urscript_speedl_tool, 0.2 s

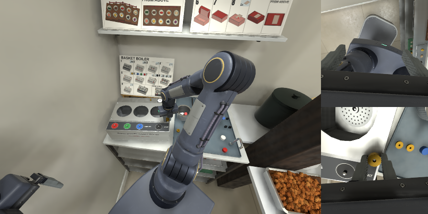R 44 607 437, 0 100 1, 96 -1 28, 25. L -312 384 -3, 0 100 0, 40 0 92, 110. Base. Head -47 48. Camera 765, 0 75 67, 100 0 0

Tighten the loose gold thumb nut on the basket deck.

speedl(in_tool([0.001, -0.005, 0.000, -0.01, 0.01, 2.07]), a=5) # right
rq_move(223) # right
speedl(in_tool([0.000, 0.000, 0.000, 0.00, 0.00, 0.00]), a=5) # left
rq_move(0) # left
set_base([0.000, 0.000, 0.00])
set_head([0.00, 0.00])
